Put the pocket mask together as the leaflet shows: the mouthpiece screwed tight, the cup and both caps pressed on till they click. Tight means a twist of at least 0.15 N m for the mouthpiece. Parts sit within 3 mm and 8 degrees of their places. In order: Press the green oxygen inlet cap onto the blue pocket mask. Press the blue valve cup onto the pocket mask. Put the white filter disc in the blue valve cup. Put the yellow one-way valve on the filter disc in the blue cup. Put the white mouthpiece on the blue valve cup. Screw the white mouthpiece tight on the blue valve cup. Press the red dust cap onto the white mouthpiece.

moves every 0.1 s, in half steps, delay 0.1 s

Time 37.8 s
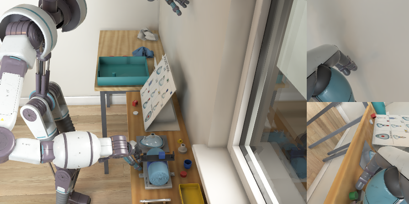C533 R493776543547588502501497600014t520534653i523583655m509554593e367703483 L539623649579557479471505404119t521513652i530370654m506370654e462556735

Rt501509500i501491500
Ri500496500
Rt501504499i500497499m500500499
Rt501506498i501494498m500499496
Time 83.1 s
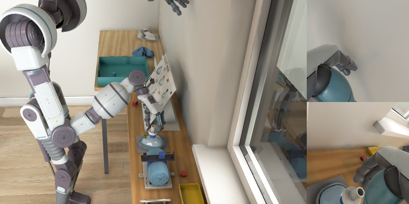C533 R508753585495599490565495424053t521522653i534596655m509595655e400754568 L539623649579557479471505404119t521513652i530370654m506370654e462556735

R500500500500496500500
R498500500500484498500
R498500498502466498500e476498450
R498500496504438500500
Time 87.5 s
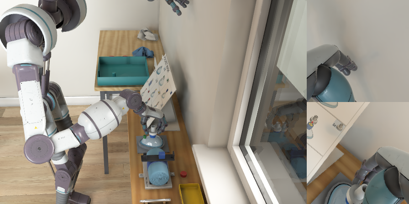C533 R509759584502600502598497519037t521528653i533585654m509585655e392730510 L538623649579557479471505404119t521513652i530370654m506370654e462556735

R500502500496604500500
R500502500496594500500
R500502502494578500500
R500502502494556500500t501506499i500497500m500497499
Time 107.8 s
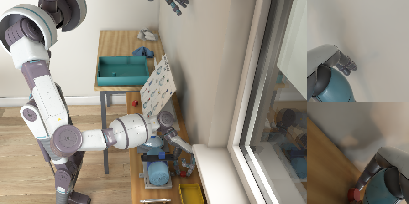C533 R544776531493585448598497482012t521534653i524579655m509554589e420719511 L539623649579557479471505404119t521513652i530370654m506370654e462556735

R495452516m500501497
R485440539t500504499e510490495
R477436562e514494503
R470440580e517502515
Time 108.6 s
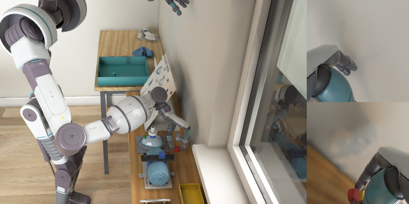C533 R536754553495585447599496484012t521534653i523579655m509555585e424718513 L539623649579557479471505404119t521513652i530370654m506370654e462556735

R449456590500476502500m500500497
R434466585500474502500t500507499e494504498
R424476580500474500500e485504493
R419490566500476500500e475508492
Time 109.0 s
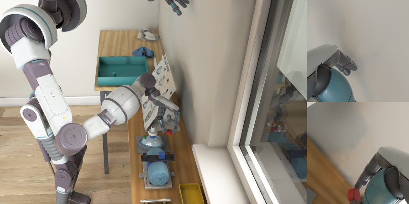C533 R526745572504585447600496502012t521535653i524579655m509555582e424719514 L539623649579557479471505404119t521513652i530370654m506370654e462556735

R424500554500480502500e471508492
R439510539500484502500e475508492
R460512525500488502500
R479512512
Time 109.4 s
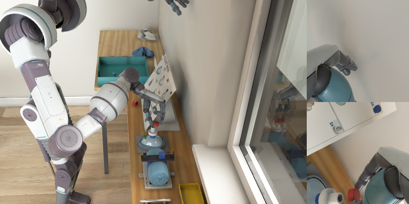C533 R511744583513584448598496517012t520535653i524579655m509555581e418720512 L538623649579557479471505404119t521513652i530370654m506370654e462555735

Rt501504499i500495499
Rm500500502
hold
R498502500m500500503
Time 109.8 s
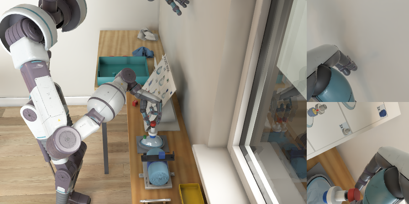C533 R509745585513585448598497520012t521535653i523579655m509555582e417721511 L539623649579557479471505404119t521513652i530370654m506370654e462556735

R500508500
R502516500
R502516500
R502514500
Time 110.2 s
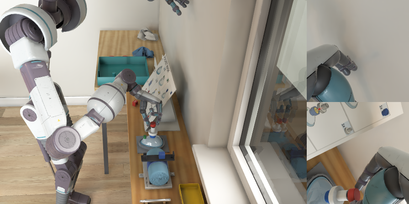C533 R508747585513585448598497520012t521534653i523579655m509555585e417721511 L538623649579557479471505404119t521513652i530370654m506370654e462556735

R502514500
R500514500
R500514500
R500512500
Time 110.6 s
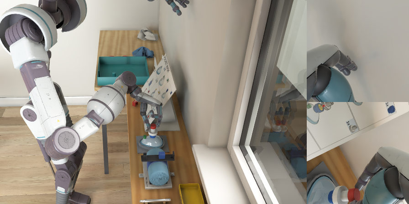C533 R509750585513585448598497520012t521534653i523579655m509555585e416722512 L539623649579557479471505404119t521513652i530370654m506370654e462556735

R498508500
hold
hold
R500502500
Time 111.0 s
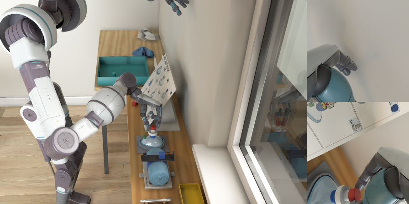C533 R509751585513585448598497520012t520535653i523579655m509555585e415723512 L539623649579557479471505404119t521513652i530370654m506370654e462556735

Rt501506499i501493498
Rt501512497i502486496
R500502500t502520494i503479493m500500498
R500504500t503525492i504476491m500500497
R500504500t503522494i504478493m500500496
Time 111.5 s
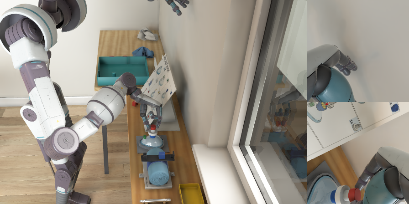C533 R509751585513585448598497520011t520536653i523578655m509555584e415723512 L539623649579557479471505404119t521513652i530370654m506370654e462556735

R500508500t503519495i503480494m500500497
R500510500t504522494i504478493m500501497
R500514500t505524493i504476492
R500516498i504475491
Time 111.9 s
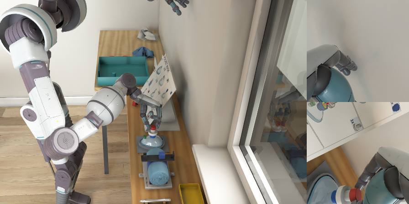C533 R509752585513585448598496520010t518536653i523578655m509555580e415723512 L538623649579557479471505404119t521513652i530370654m506370654e462556735

Rt506523493i503476491
Ri504477492
Rt507522494
hold
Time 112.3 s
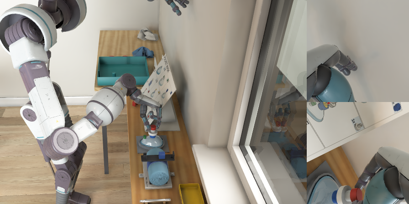C533 R509752585514584448598496520010t517536653i523578655m509556579e414723512 L538623649579557479471505404119t521513652i530370654m506370654e462556735

Rt506517496i503483495
R500506498t502506499i501494499
R500502500t500499500i499500500
Ri500500499
Ri500500499
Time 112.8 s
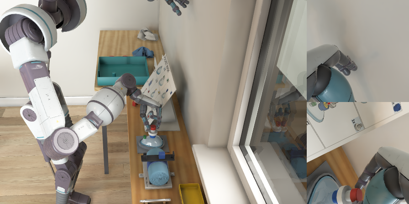C533 R509752585513585448598497520013t517535653i523580655m509556579e414723512 L539623649579557479471505404119t521513652i530370654m506370654e462556735

Rt501500500i500501500
Rt501498500i500502500
Rt502493500i499507500m500499504
Rt503489500i499510500m500500507
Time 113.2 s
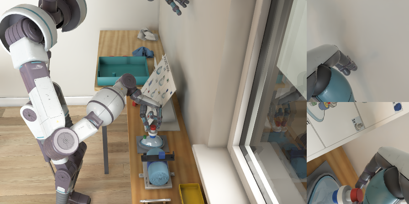C533 R509753585513585448598497520015t518533653i523582655m509556579e414723512 L538623649579557479471505404119t521513652i530370654m506370654e462556735

Rt503493500i499508500m500500507
Rt502498500m500500507
Rm500499506
R498496500m500499505
